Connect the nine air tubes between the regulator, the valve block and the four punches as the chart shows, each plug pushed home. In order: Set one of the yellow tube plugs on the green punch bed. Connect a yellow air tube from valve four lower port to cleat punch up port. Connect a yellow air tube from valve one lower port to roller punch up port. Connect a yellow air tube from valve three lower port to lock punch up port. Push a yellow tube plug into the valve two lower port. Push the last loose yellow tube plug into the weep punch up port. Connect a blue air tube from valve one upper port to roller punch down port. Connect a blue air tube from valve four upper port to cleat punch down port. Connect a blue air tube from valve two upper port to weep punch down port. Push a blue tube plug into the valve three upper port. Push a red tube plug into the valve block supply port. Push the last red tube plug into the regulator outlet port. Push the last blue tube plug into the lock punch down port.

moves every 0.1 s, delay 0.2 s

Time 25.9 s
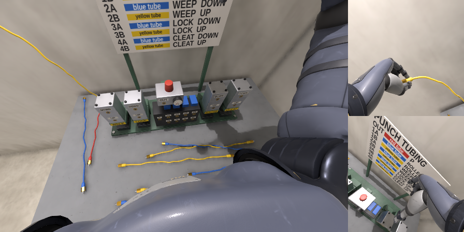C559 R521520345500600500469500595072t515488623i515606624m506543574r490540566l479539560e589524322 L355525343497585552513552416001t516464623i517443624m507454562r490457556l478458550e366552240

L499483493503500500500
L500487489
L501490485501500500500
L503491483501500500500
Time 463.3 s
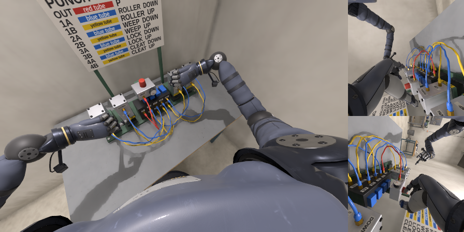C559 R498605365428550549444500417012t515528624i515566625m507544575r490540566l479539560e588605305 L437605304508554584400501509071t515513623i515397625m507456574r490460566l479461559e375588199

L499498498
hold
hold
hold
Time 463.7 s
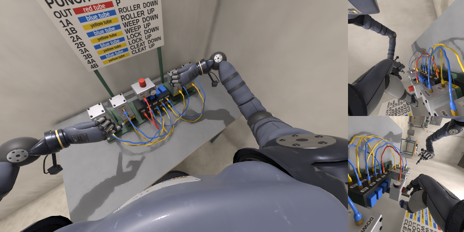C559 R498605365429550549444500417012t515528624i515566625m507544575r490540566l479539560e588605305 L437603302513550586401500515071t515513623i515397625m507456574r490460566l479461559e375586195

R505499500500499500500t500491500i500509500
R510497500500498500500t500482500i500518500
R516495499500497500500t500476500i500524500
R520494499500496500500t500474500i500526500
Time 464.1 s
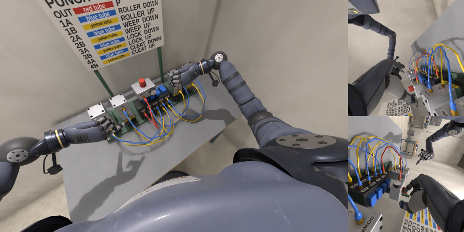C559 R500604365428550548445500417019t515523624i515571625m507544575r490540566l479539560e589604305 L437603302513550585401500515071t515513623i515397625m507456574r490460566l479461559e375586195

R523494499500494500500t500477499i500520499
R525493500500494500500t500485498i500514498
R526493500500494500500
R527494500500494500500
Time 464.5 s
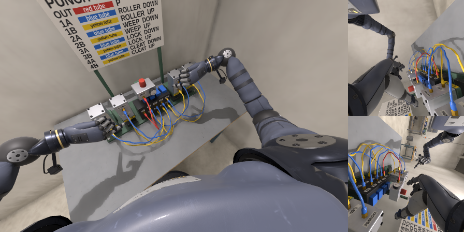C559 R509602364425550543451500413066t515492624i515601625m507544575r490540566l479539560e592602304 L437603302513550585401500515071t515513623i515397625m507456574r490460566l479461559e375586195

R527495501500494500500
R526496502500494500500
R526497503500495500500
R526499503499495499500
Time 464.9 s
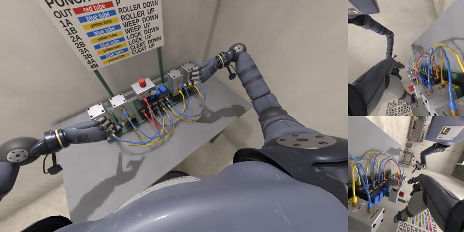C559 R520599364421550536459500409072t515488623i515606624m507544575r490540566l479539560e596599304 L437603302513550585401500515071t515513623i515397625m507456574r490460566l479461559e375586195

R525500503499495499500
R522499503500496500500
R517498502500497500500
R513499502500497500500
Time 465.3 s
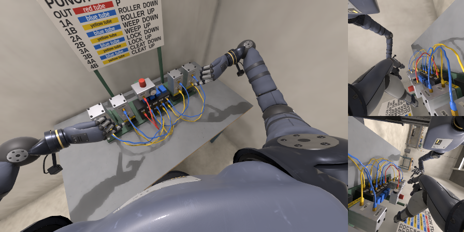C559 R532599365419550530466500406072t515488623i515606624m507544575r490540566l479539560e599595305 L437603302513550585401500515071t515513623i515397625m507456574r490460566l479461559e375586195

R507500501
hold
hold
hold
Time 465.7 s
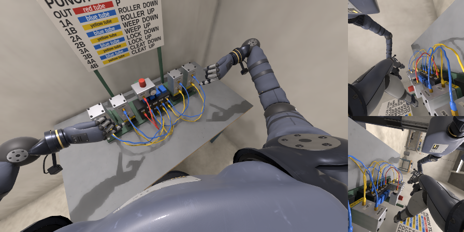C559 R536598366418550527469500405072t515488623i515606624m507544575r490540566l479539560e599593306 L437603302513550585401500515071t515512623i515397625m507456574r490460566l479461559e375586195

hold
hold
hold
hold
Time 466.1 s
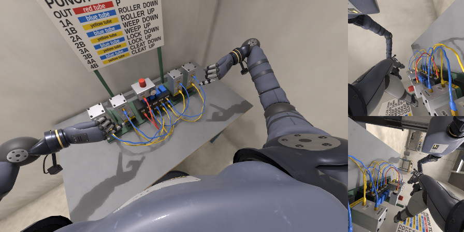C559 R536598366418550527469500405072t515488623i515606624m507544575r490540566l479539560e599593306 L437603302513550585401500515071t515513623i515397625m507456574r490460566l479461559e375586195

hold
hold
hold
hold
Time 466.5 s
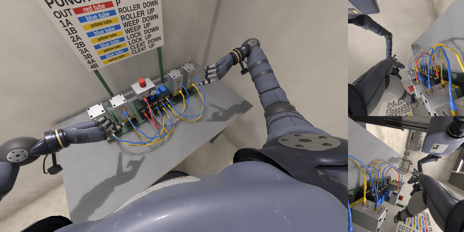C559 R536598366418550527469500405072t515488623i515606624m507544575r490540566l479539560e599593306 L437603302513550585401500515071t515513623i515397625m507456574r490460566l479461559e375586195

done
